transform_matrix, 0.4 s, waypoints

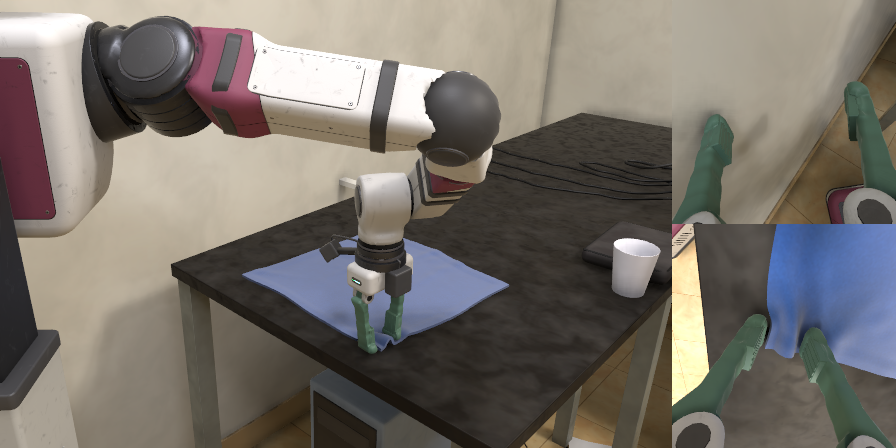R 177 -444 717, 3 -3 -100, 64 -77 4, 33. L 287 214 661, 84 0 -54, 0 -100 0, 100. Camera -602 -367 1221, 92 -2 -39, -2 -100 0
right matrix: 0.766 0.643 0.026 0.177 0.643 -0.765 -0.027 -0.444 0.002 0.037 -0.999 0.717; gripper: 0.033
left matrix: 0.536 -0.001 0.844 0.287 0.002 -1.000 -0.002 0.214 0.844 0.003 -0.536 0.661; gripper: 0.100

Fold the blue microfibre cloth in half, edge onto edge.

right matrix: 0.765 0.644 0.025 0.181 0.644 -0.765 -0.022 -0.452 0.005 0.033 -0.999 0.713; gripper: 0.012
left matrix: 0.538 0.000 0.843 0.288 0.000 -1.000 -0.001 0.212 0.843 0.000 -0.538 0.661
